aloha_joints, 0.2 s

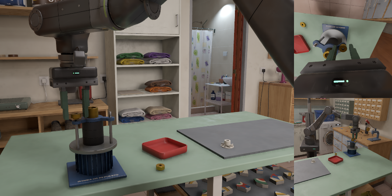R joints -59 52 39 0 88 28, 464 544 180, 1 1 -100, -52 86 0, 40. Torso joints 430. Camera -165 350 318, 99 1 -16, 1 -100 -1
[-1.028, 0.915, 0.678, -0.001, 1.536, 0.484, 0.36, 0.430]

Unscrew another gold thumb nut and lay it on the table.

[-1.028, 0.915, 0.676, 0.000, 1.538, 0.481, 0.33, 0.430]
